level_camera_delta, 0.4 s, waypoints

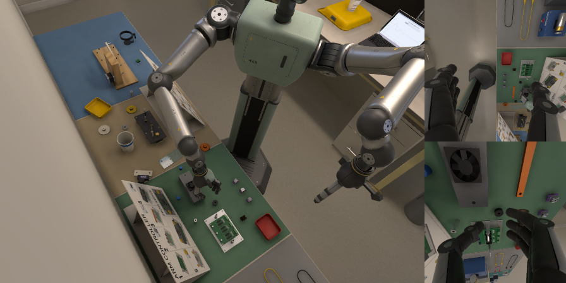R 82 1211 500, 28 94 -20, 78 -10 61, 39, tips 0 -29 145, 23 27 146, 0 27 146, -23 27 147. L 465 834 369, 0 100 0, -88 0 -48, 126, tips 0 76 145, 23 -74 147, 0 -74 147, -23 -74 147. Base. Camera 2160, 7 84 53, 100 -8 0

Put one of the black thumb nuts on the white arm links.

R541527476510482526499t500500500i500500500m500499500r500500500 L502500500500500500500
